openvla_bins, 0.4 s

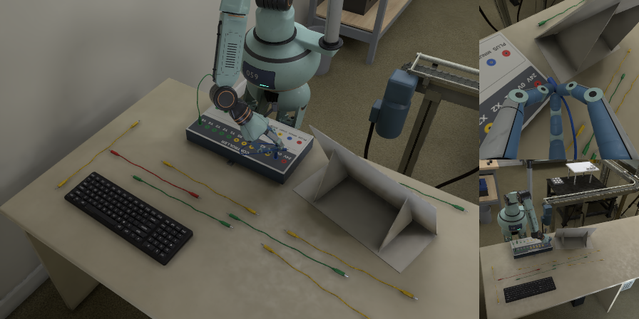R 119 -32 1433, 67 61 43, -24 72 -66, 8, tips 0 -18 147, 11 -3 142, -6 -4 140. Base. Camera 1147, 0 -70 -71

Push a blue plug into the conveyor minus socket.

147 114 122 77 71 89 17 128 128 128 128 128 128 128 128 128 128 128 128
